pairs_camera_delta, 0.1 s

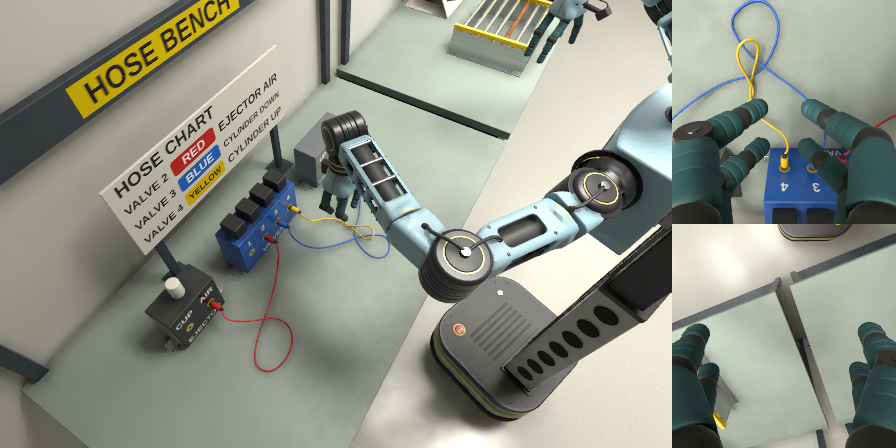R 536 -446 1037, 0 57 82, -78 51 -36, 112, tips 19 -66 131, 19 66 131, -19 66 131, -19 -66 131. L 14 -40 933, -1 56 83, -51 71 -49, 25, tips 19 21 131, 19 -20 131, -19 -20 131, -19 20 131. Base. Camera 913, 1 -57 -82

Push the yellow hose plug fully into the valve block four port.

R: position x=+0 y=+0 z=+0 rotation rx=+0.0 ry=-0.1 rz=+0.0 | L: position x=+31 y=-16 z=-1 grip=+57 thumb thumb_x=+0 thumb_y=+33 thumb_z=+0 index index_x=+0 index_y=-34 index_z=+0 middle middle_x=+0 middle_y=-34 middle_z=+0 ring ring_x=+0 ring_y=+34 ring_z=+0 | base forward=+0 left=+0 turn_left=+0.0
